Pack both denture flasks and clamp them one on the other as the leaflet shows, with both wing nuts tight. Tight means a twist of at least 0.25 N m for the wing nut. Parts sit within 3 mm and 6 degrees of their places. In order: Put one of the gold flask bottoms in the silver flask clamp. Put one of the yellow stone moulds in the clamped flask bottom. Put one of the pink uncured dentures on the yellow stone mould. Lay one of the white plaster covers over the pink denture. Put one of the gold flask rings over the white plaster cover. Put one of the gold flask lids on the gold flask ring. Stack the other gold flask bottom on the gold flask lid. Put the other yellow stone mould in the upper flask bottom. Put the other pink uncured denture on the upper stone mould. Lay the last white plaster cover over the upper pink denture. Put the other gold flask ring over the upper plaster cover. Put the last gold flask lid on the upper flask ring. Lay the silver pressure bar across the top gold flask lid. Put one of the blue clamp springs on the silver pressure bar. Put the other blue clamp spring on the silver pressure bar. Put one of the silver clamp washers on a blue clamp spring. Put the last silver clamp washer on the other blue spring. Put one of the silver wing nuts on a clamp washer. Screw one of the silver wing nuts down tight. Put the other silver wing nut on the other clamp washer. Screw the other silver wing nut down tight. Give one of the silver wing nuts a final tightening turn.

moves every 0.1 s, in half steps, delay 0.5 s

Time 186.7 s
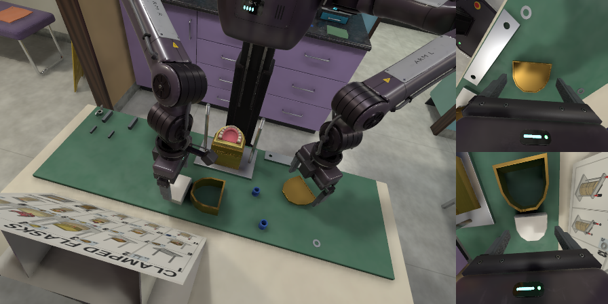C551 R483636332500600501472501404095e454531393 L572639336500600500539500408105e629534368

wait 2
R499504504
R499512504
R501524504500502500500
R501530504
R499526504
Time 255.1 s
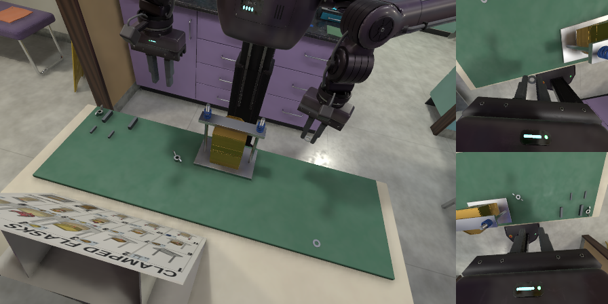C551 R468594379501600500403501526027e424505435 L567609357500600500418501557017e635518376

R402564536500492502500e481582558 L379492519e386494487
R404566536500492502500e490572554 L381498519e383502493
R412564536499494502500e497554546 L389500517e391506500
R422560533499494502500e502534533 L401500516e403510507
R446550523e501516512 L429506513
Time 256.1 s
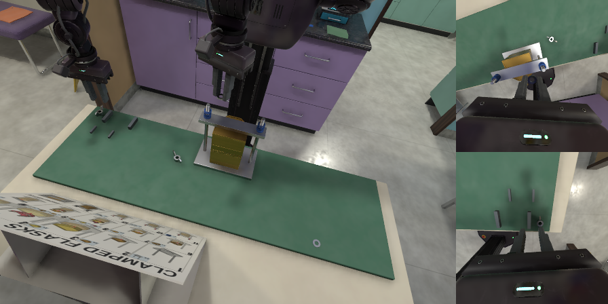C551 R414631399501600500401501512027e409542469 L506590366501600500418501557017e578499374

R501498504 L501506504
L502502501
hold
hold
hold
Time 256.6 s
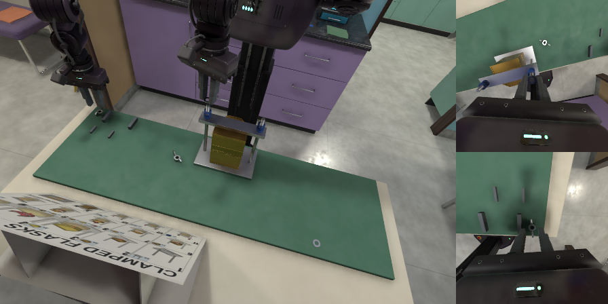C551 R411637400500600500401500512027e409543469 L500595367500600500418500557017e573502374

hold
hold
hold
hold
R506498501 L506500501
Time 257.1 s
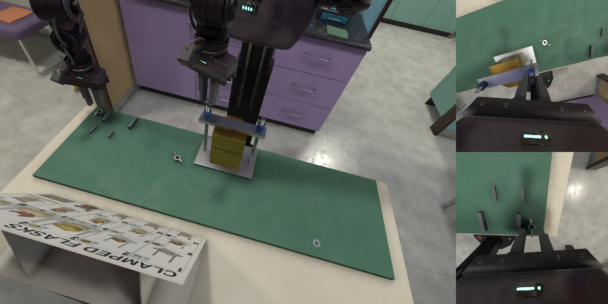C551 R411637401500600500401500512027e409543470 L500596367500600500418500557017e573503373

hold
R504498499
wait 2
L503500503
L503502505
L503506505
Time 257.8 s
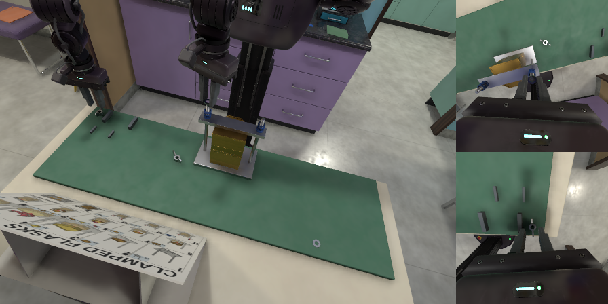C551 R411637400500600500401500512027e409543469 L501596367500600500418500557017e573503373

L503508505
L503510505
L503510503
L504510501
L504510501
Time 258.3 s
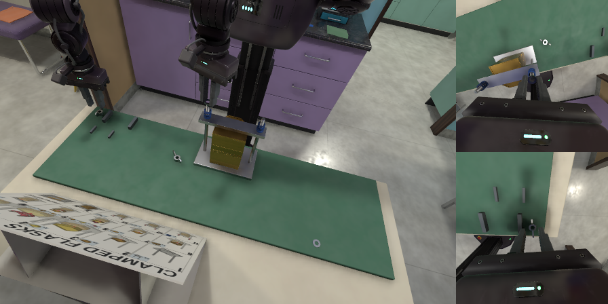C551 R411637400500600500401500512027e409543469 L501596367500600500418500557017e573503373

L502510501
L502508501
L502508501
L503510503
L503510503
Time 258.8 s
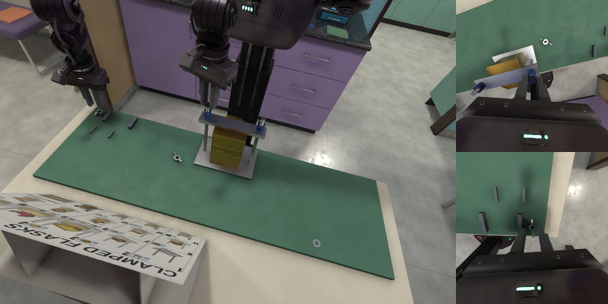C551 R411637400500600500401500512027e409543469 L501599368500600500418500557017e573504372

L502508501
hold
hold
hold
R502498501 L502500501
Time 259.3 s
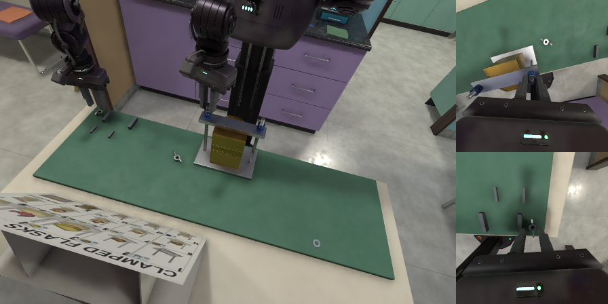C551 R411637400500600500401500512027e409543469 L501602368500600500418500557017e572506371

hold
hold
L502500501
L502498501
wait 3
L502498501500500500515
hold
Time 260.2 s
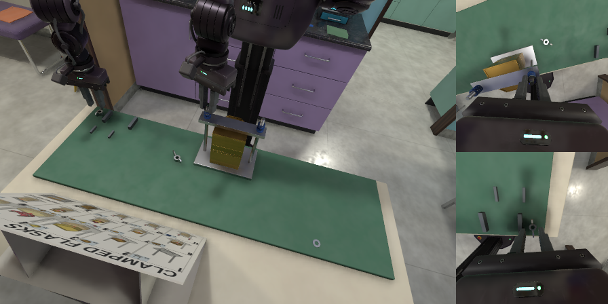C551 R411637400500600500401500512027e409543469 L501603367500600500418500557017e572506371

hold
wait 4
L505490503
L507476502
L513452495
L524434482500500500507
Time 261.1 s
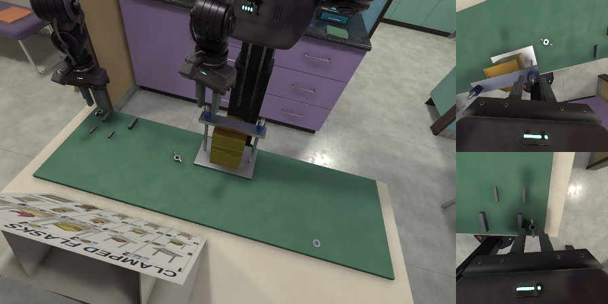C551 R411637400500600500401500512027e409543469 L501602367500600500418500557032e572506371

L550468459
L577520436
L589548425
L589554425
L585552428e550520486
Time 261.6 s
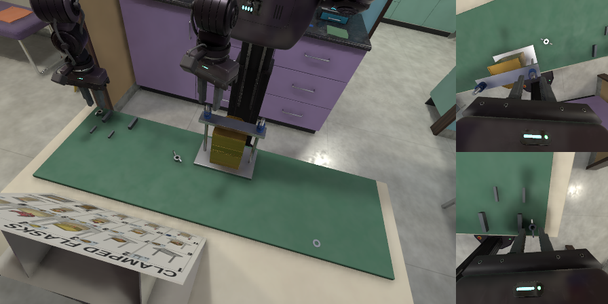C551 R411637400501600500401500512027e409543469 L502597367500600500418500557032e574503372

L585550428e545520489
L585550428498500500500
L587552427e545544481
L586554423e546560478
L586554423e540566480
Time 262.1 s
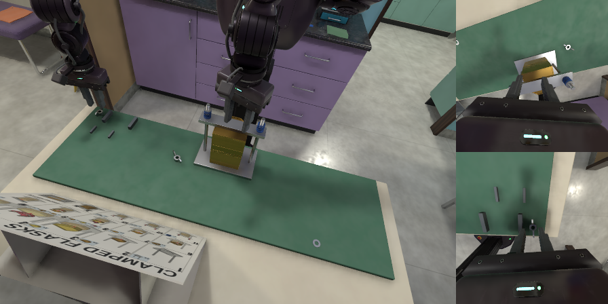C551 R412637400500600500401500512027e409543469 L521601349500600501418500557039e589505369

L587554425e534560486
L587552427e522554489
L588550429e516554490
L586550430e508558490
L578552438e498556490
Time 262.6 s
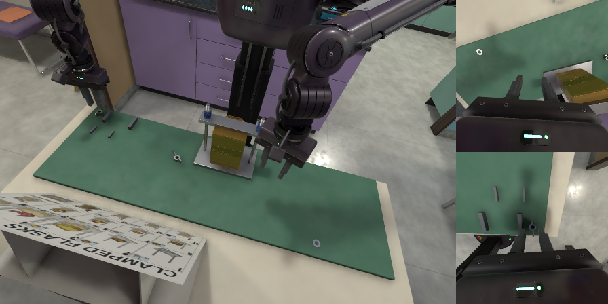C551 R411637400500600500401500512027e409543469 L544616328500600500418500557039e603515364

L563550448e489552490
L540542468e487544491
L516534490
L504522501
L501512504
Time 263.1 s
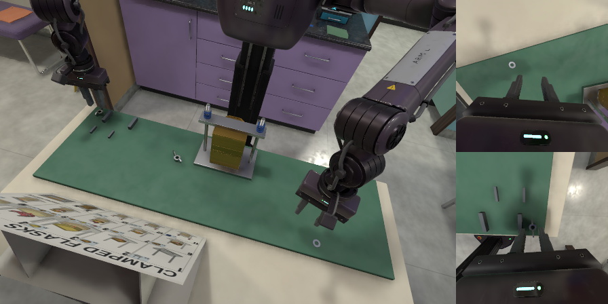C551 R411637400500600500401500512027e409543469 L568631307500600500418500557039e610531361

L499506504
hold
L502500501
L502500501
hold
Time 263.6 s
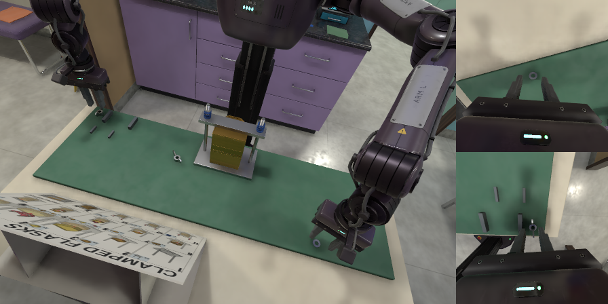C551 R411637400500600500401500512027e409542469 L577642299500600500418500557039e609541360

hold
hold
L501502504
L501506506
L501508506
L501508504
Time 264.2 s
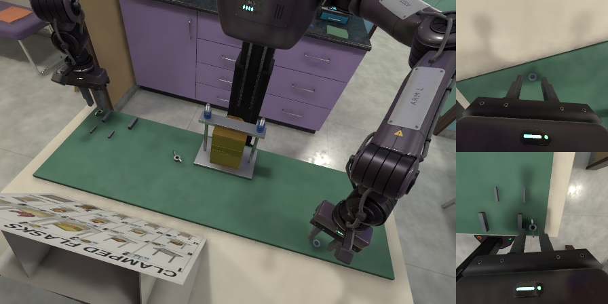C551 R411637400500600500401500512027e409542469 L577643299500600500418500557039e609541360

L502508501
L502508501
L503508503
L503510503
L503510503
L501508504
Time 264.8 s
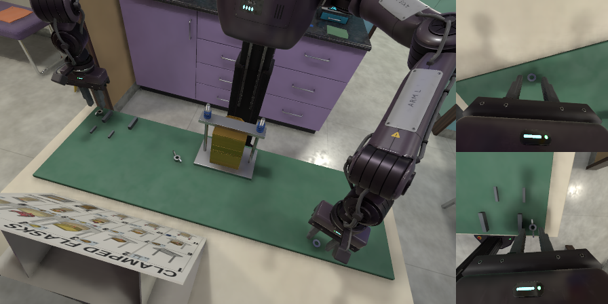C551 R411637400500600500401500512027e409542469 L577645300500600500418500557039e609542360

L502498501
hold
hold
hold
hold
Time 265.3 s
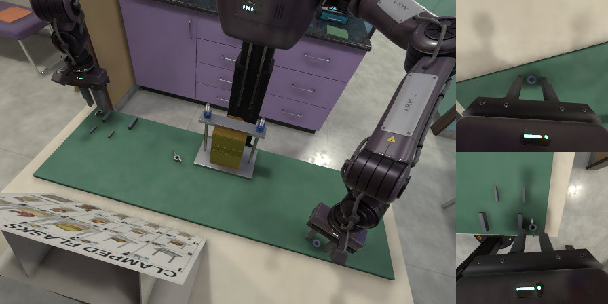C551 R411637400500600500401500512027e409542469 L577647300500600500418500557039e608544360

hold
L503498503500500500468
hold
hold
hold
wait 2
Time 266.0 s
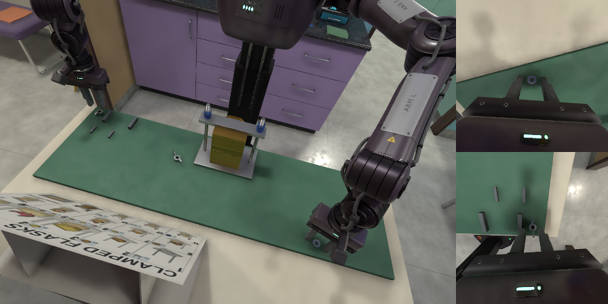C551 R411637400500600500401500512027e409542469 L577647300500600500418500557039e608544360

hold
hold
L501486504
L499470506
L487452522
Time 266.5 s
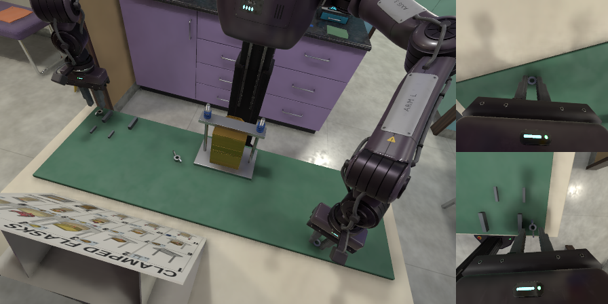C551 R411637400500600500401500512027e409542469 L577647300500600500418500557017e608544360

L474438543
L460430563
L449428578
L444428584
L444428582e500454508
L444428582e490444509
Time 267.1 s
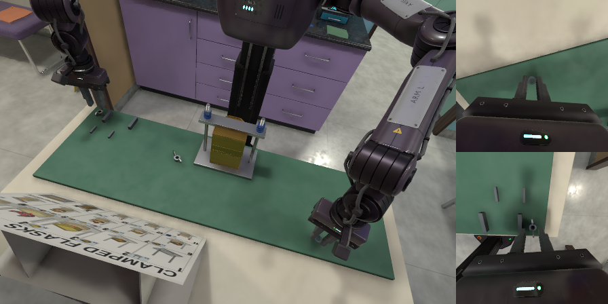C551 R411637400500600500401500512027e409542469 L575641302500600500418500557017e611540360

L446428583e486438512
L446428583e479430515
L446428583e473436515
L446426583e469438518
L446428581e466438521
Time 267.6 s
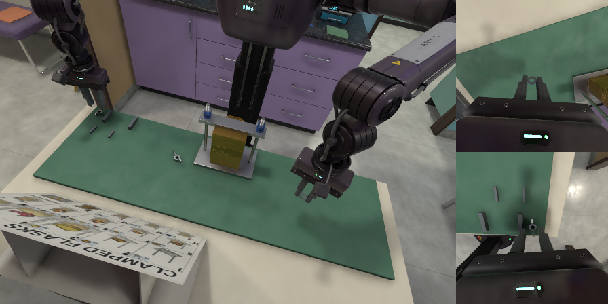C551 R411637400500600500401500512027e409542469 L561621322500600499418501557018e618528364

L450436572e462440524
L457448562e468454520
L473476542e477480508
L487502522
L498514509
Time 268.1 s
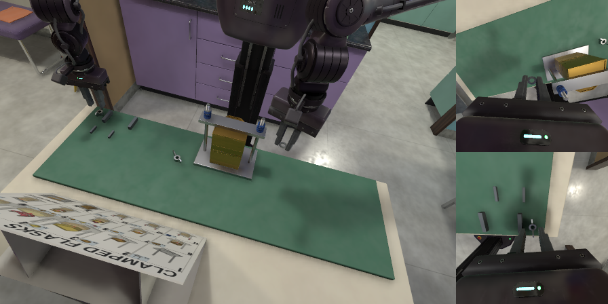C551 R411637400500600500401500512027e409542469 L546601344500600499418501557017e613510369

L503516503
L502514501
L500508502
hold
L502500501
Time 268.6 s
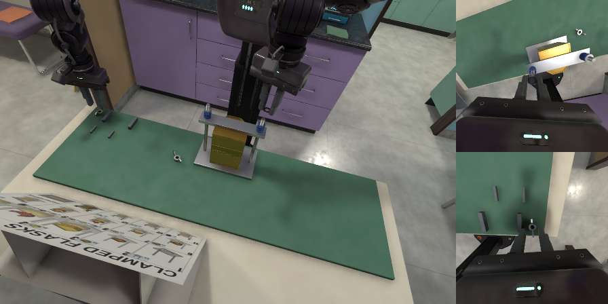C551 R411637400501600500401501512027e409542469 L536591358501600500417501556017e607501373

hold
hold
hold
L503502503
L503506503
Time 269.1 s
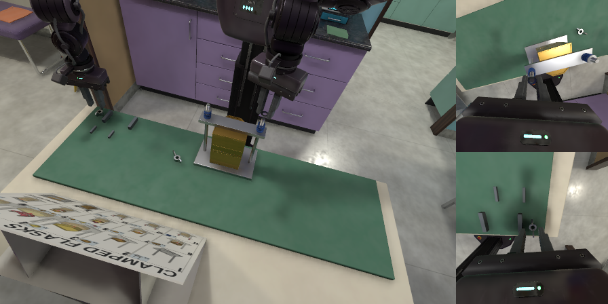C551 R411637400500600500401500512027e409542469 L535594358500600500418500557017e606502372

L502510501
L504512501
L504510501
L503510503
L503510503
L502510501
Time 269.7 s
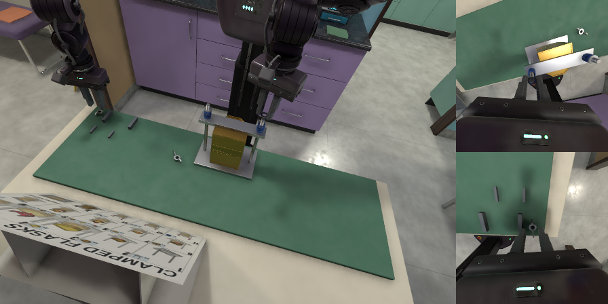C551 R411637400500600500401500512027e409542469 L535596358500600500418500557017e606503371

L502508501
L502508501
L502510501
L502510501
L502508501
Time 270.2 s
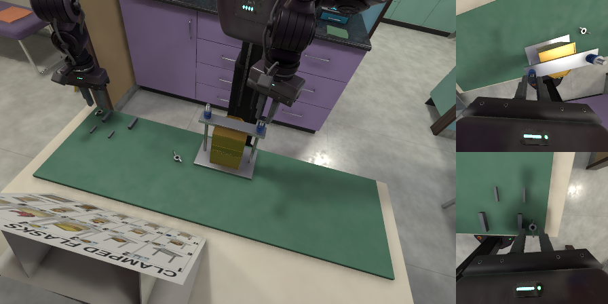C551 R411637400500600500401500512027e409542469 L536599358500600500418500557017e606504370

L502508501
L502508501
L503506503
hold
hold
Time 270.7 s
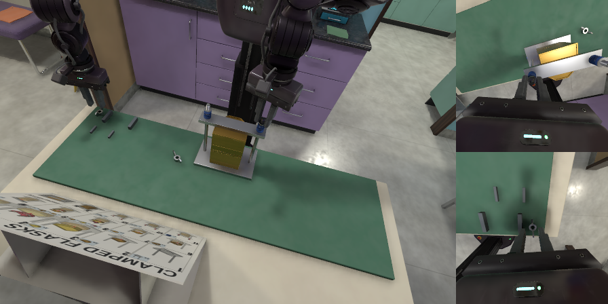C551 R411637400500600500401500512027e409542469 L536602358500600500418500557017e605506369

L504506501
hold
R502502501
R502508501
R500510502
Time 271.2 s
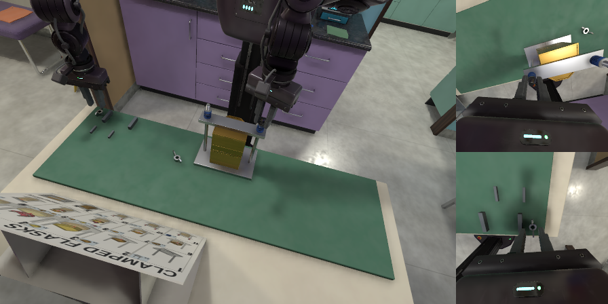C551 R411637400500600500401500512027e409542469 L535603359500600500418500557017e605506369

R500508502
R502508501
R502510501
R502510501
R502508501
R502508501
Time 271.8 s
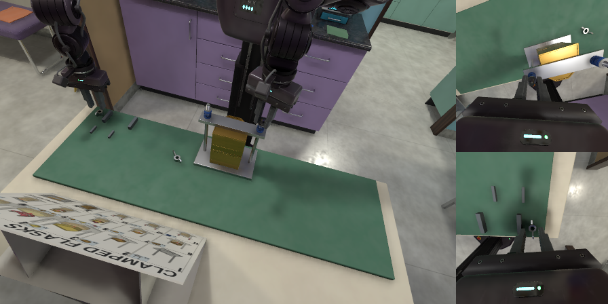C551 R411639400500600500401500512027e409542468 L535603358500600500418500557017e605506369

R502508501
R500508502500502500500
R500508502
R502510501
R502510501
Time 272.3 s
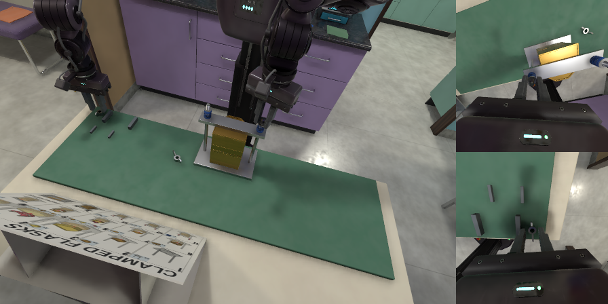C551 R411643401500600500401500512027e409542468 L535603358500600500418500557017e605506369

R502508501e499508496 Le495502497
R502504501
hold
hold
hold
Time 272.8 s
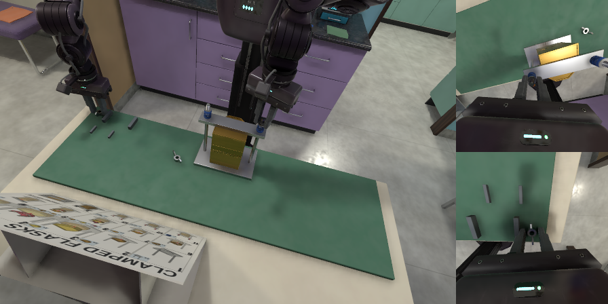C551 R411646401501600500401501513027e409542466 L535603358500600500418500557017e605506369

R502498501500500500480
hold
hold
hold
hold
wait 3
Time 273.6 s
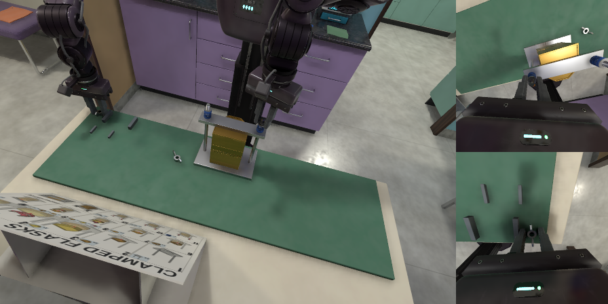C551 R411647401501600500401501513027e409544466 L535603358500600500418500557017e605506369

L502500501
hold
L502500501
hold
hold
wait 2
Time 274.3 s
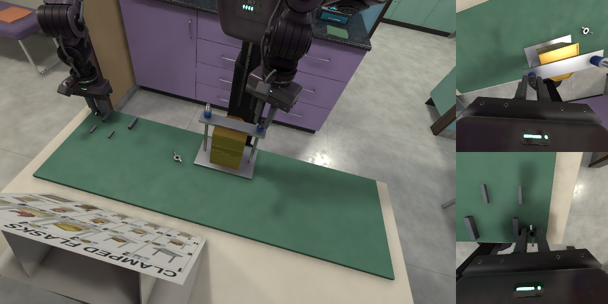C551 R411647401501600500401501513018e409544466 L535603358500600500418500557017e605506369

hold
hold
hold
hold
hold
L502500501500500500514
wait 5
R502496501 L503496503
R502484501 L505488503
R506470501 L504478501498498500500
R529454493500494502500 L510454500498492500500
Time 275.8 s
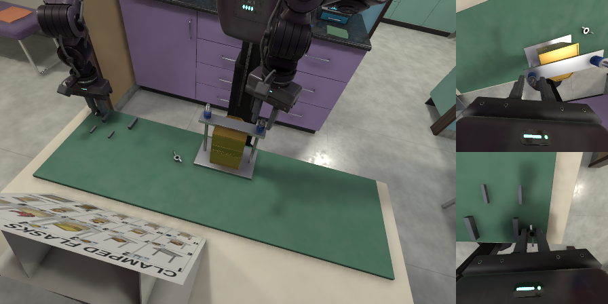C551 R411647401501600500401501513018e409544466 L535603358500600500418500557031e605506369

R556444486500490502500 L521434495500484502505
R583440476500486500500 L542452486500468502500
R600440470500480500500 L561484479500452500500e538486522
R605440466500478500500 L570508473500444500500e540492521
R607440468502480500500 L570516473500442500497
R605440468502480500500e511452417 L568520475500444500500
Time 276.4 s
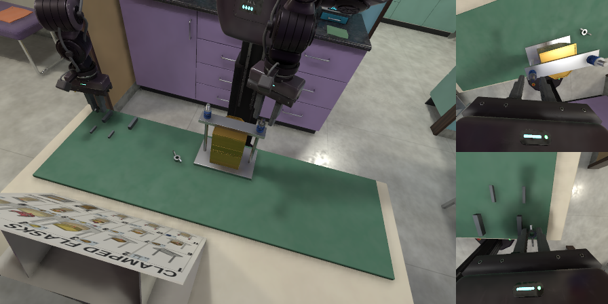C551 R413641400500600500401500511018e409543468 L536597358500600499416501554031e607504371

R603440467500480498500e524430412 L568522475500444498500
R603440467500480498500e533424414 L570522477500444498500
R606440470500480500500e547418413 L570520477500444500500
R606438470500480500500e556422416 L570520477500442500500
R604438469500480500500e566426424 L570520477500442500500
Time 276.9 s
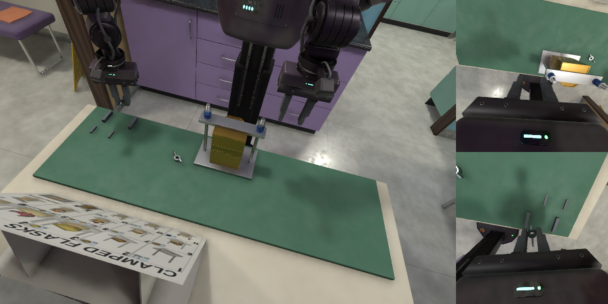C551 R440624391500600500400500494018e409539455 L551593352500600500401500513036e620503376

R603440467500480498500e572432433 L568520475500444500500
R603440467500480498500e572446439 L568518475500444498500
R605442466500480498500e580452441 L568520475500444498500
R607444466500480498500e593446451 L566522476498444500500
R611454467500478500500e597456452 L561526479498448500500
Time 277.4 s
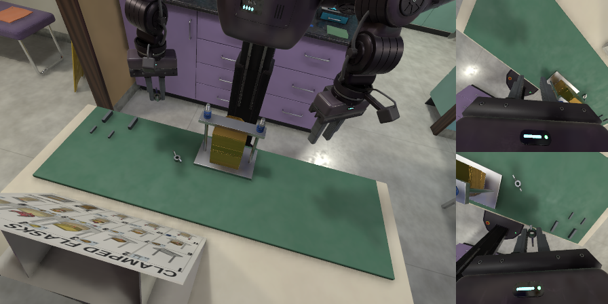C551 R468608382499600500403499474018e419517432 L570599344500600500409500458033e633510379

R615468466500478500500e599476449 L551528481500458498500
R615482466500480498500e601490449 L530528489500474498500
R611494465500480498500e604500452 L510526498500488500500e502518493
R599508468500482498500e597510460 L499514502500496500500
R584518473500486498500
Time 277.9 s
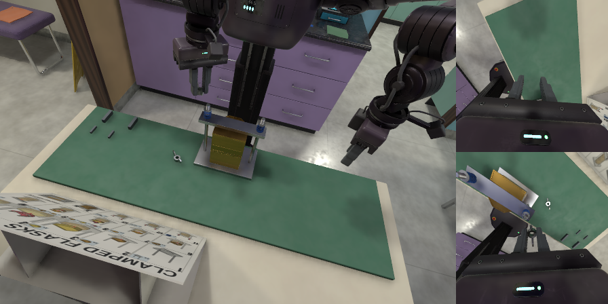C551 R498592371500600500410500456018e441500415 L589605336500600500445500417033e644517384

R550524486498490499500
R516528496 L497498505
R498524500
R495520503 L497498503
R497512503
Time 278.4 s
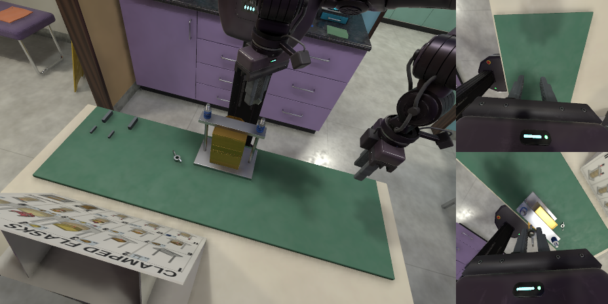C551 R529588361500600501421500439018e469497402 L597613333500600501465501406033e646523384

R499506502
R501504504
hold
hold
hold
